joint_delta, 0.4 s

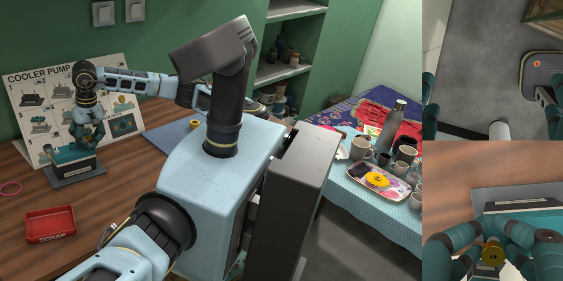R joints 79 35 -72 80 -101 100 164, 548 -188 115, 0 0 -100, 52 86 -1, 0, tips 18 -5 130, 19 6 130, -19 19 130, -19 -18 131. L joints 30 119 -27 112 -64 87 -83, 337 472 221, 0 0 -100, 0 -100 0, 112, tips 19 66 131, 19 -66 131, -19 -66 131, -19 66 131. Torso joints 639. Base. Camera -160 576 811, 32 -78 -55, -89 -44 11

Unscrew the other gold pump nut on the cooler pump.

R503512495511507496334500t500508496i500487493m500486495r500515494 B500500500
